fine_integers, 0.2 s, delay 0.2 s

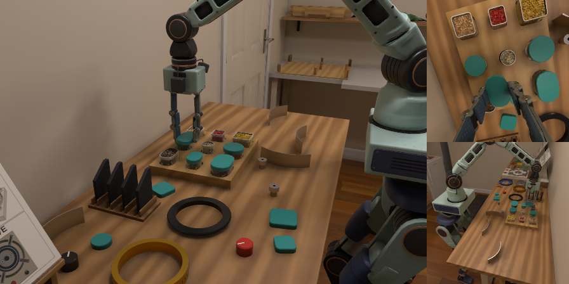R 563 158 104, -1 -1 -100, -100 -3 1, 44. Base. Camera 149 1008 496, 33 -85 -41, -93 -37 0
56300,15810,10427,22476,-21822,7,4446,0,0,0

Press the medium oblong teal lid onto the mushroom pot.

59785,19808,9119,22487,-21982,-32,3473,-10,5,0
